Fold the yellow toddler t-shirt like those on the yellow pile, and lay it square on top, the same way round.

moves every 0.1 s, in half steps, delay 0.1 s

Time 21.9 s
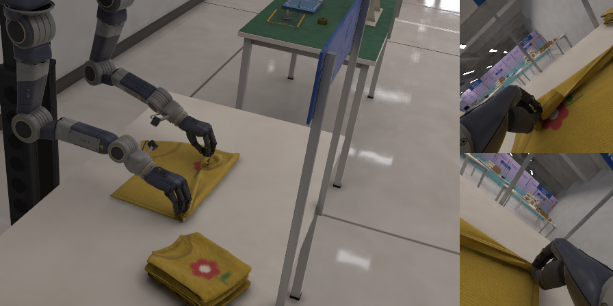C530 R494753609539591484584458464000t515543622i518558625m504555624r487551622l472553609e377719649 L508753684539591484416542535000t515449620i524444626m503447625r487451622l472450609e407718753

R488496503t500481502i503512500m500514500r500518500l499519500 L489496505t500526504i498486500m501485500r499479500l500479500
R490494503t499477503i501514500m500516501r501512500l501515500 L489496505t500531505i498485499m501486500r500484500
R491496504t499479503i501513501m500511501r501509499 L491496504t500527504i499486500m501486501r501492499
R489498505t500491501i500505501m500504501r500505500l501504500 L491498504t500510501i499495499m500494500r501495499l501494499
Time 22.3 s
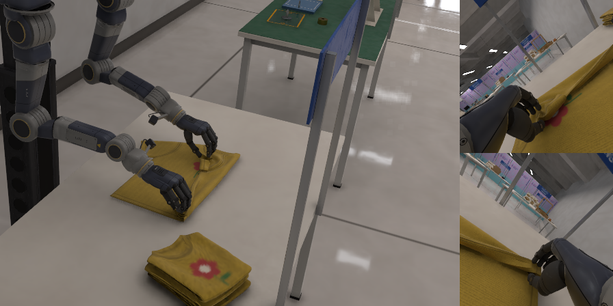C530 R492753609539591484583458464033t515523624i521571625m504571625r488568622l472572610e375719650 L506752685539591484416542535032t515477624i521429625m504431625r487432622l472429610e405717754

Rt500499500i500501500 Lt500501500i500499500l501497500
Lr500497500
hold
L498498501
hold
